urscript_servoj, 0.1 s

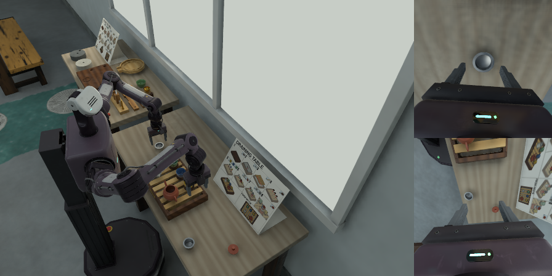R joints 147 46 -136 104 -82 35 30, 465 -291 315, 0 0 -100, 97 25 0, 73. L joints 104 75 -125 116 -69 -6 -133, 374 344 52, 0 0 -100, -99 -14 0, 80. Torso joints 730. Base. Camera 269 -1129 1440, 20 70 -69, 96 -28 -1
servoj([2.5733, 0.7995, -2.3812, 1.8100, -1.4272, 0.6106, 0.5248]) # right
rq_move(86) # right
servoj([1.8080, 1.3107, -2.1783, 2.0276, -1.2020, -0.1067, -2.3182]) # left
rq_move(69) # left
set_torso([0.730])
set_base([0.000, 0.000, 0.0000])

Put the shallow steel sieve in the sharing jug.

servoj([2.5725, 0.8000, -2.3812, 1.8108, -1.4263, 0.6097, 0.5256]) # right
servoj([1.8013, 1.3103, -2.1802, 2.0254, -1.1937, -0.1133, -2.3212]) # left
set_base([0.000, 0.000, -0.0001])
